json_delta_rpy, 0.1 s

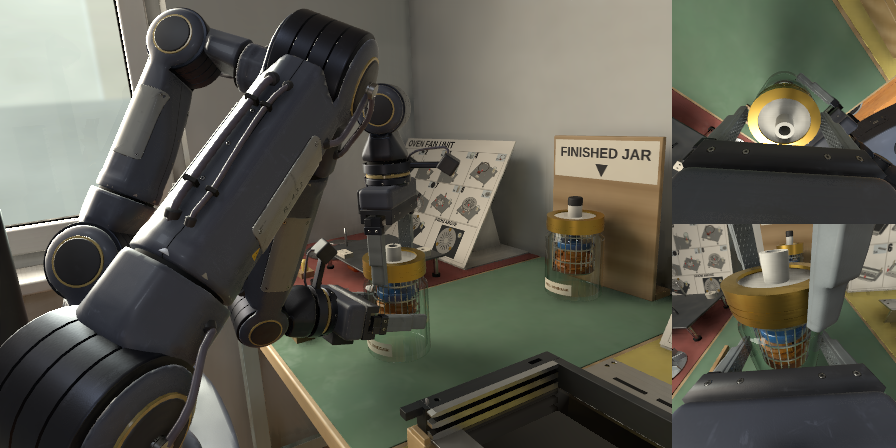R 450 37 65, 96 8 -27, 9 -100 0, 95. L 453 37 139, 0 0 -100, -79 -61 0, 103. Camera 104 -551 368, 40 89 -23, 90 -42 -9

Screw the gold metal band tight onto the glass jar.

{"right": {"grip": 0.78}, "left": {"rotation": {"roll": 0.0, "pitch": 0.0, "yaw": 11.7}}}
